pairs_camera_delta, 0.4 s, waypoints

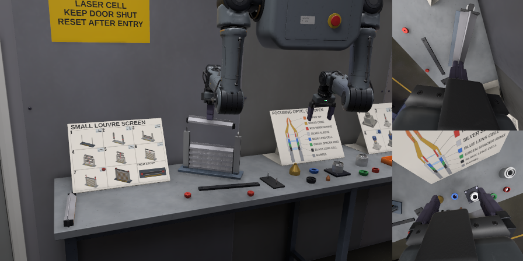R 612 -65 1728, -2 85 52, 99 -5 12, 94. L 65 -62 1625, -6 96 27, 28 -24 93, 1. Base. Camera 643, 2 -97 -26

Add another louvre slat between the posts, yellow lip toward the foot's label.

R: position x=+0 y=+0 z=+0 rotation rx=-0.2 ry=+0.1 rz=+0.1 | L: position x=+5 y=+2 z=+6 rotation rx=+0.1 ry=+0.1 rz=-0.1 grip=-1 | base forward=+0 left=+0 turn_left=+0.0
